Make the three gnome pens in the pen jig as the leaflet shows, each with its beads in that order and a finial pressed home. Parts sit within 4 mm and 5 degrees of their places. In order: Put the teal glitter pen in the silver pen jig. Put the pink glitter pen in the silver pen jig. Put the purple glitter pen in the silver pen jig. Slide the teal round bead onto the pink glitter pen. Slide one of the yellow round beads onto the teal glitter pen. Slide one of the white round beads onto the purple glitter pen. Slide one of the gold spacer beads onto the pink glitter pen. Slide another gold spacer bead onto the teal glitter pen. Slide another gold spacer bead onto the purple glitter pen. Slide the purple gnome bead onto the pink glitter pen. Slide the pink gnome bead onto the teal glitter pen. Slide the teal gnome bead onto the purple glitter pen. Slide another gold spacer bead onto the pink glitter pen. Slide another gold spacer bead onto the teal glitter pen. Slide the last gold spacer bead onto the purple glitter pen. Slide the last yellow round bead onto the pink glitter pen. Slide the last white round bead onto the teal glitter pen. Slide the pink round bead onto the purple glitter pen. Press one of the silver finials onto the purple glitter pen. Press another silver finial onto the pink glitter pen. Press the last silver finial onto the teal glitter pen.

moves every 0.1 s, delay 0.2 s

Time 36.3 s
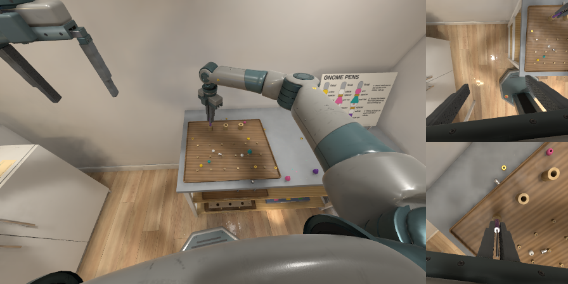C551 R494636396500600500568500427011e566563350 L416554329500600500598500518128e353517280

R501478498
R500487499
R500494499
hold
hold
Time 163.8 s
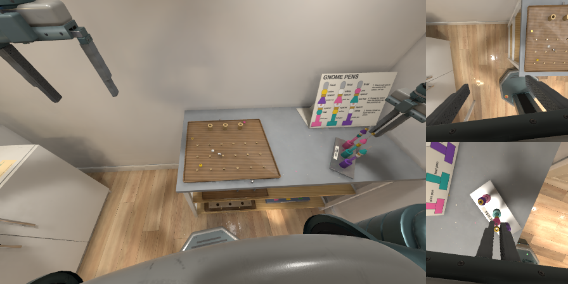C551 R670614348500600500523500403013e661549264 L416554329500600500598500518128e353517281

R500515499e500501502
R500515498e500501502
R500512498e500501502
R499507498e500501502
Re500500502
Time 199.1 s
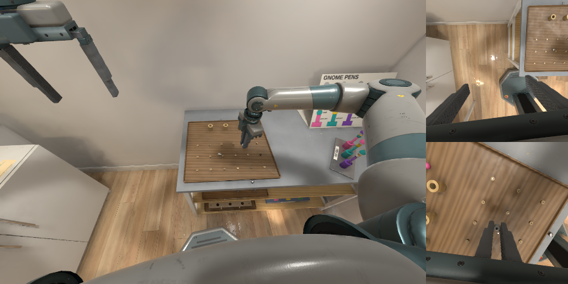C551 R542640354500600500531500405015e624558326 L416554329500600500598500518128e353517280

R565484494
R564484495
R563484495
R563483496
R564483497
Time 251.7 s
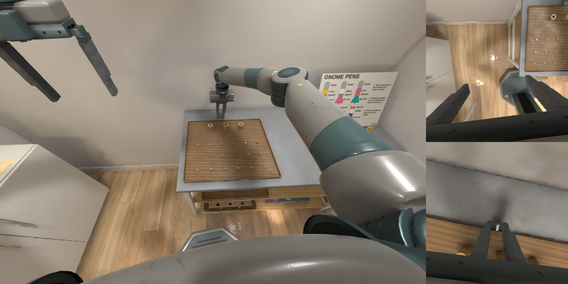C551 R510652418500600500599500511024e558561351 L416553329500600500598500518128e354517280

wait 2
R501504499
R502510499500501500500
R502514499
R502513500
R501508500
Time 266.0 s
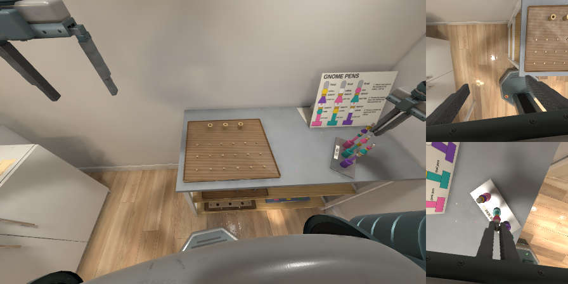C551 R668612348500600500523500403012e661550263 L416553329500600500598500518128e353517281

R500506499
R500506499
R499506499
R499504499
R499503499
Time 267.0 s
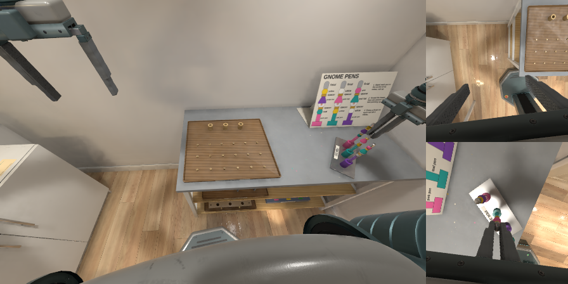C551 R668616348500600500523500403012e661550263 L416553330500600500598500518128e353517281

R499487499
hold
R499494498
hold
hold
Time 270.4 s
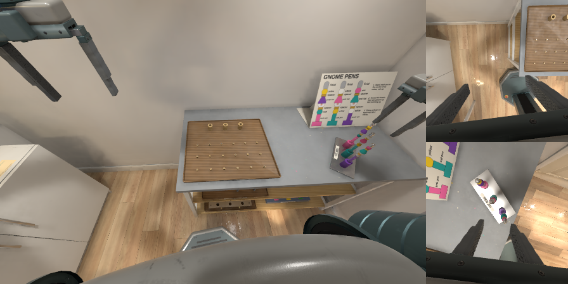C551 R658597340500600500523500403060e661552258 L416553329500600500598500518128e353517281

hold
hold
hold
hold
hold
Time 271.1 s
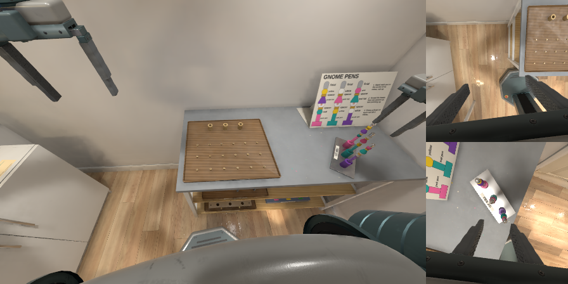C551 R658597340500600500523500403060e661552258 L416553329500600500598500518128e353517281

done
